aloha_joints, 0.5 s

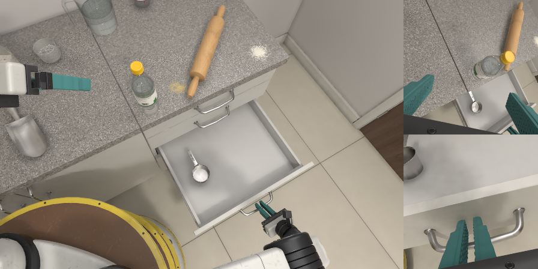R joints 58 86 -11 66 65 57 21, 465 -508 71, 50 49 -72, 70 -71 0, 11. L joints 10 -16 21 131 3 32 -162, 480 77 702, 54 -18 -82, 10 -96 27, 110. Camera 277 -269 1150, 37 7 -93, 27 -96 3
[0.168, -0.279, 0.364, 2.282, 0.052, 0.553, -2.835, 1.00, 1.013, 1.504, -0.199, 1.160, 1.139, 0.990, 0.372, 0.10]

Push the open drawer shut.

[0.168, -0.279, 0.364, 2.282, 0.052, 0.553, -2.835, 1.00, 0.990, 1.498, -0.190, 1.171, 1.143, 0.975, 0.379, 0.10]
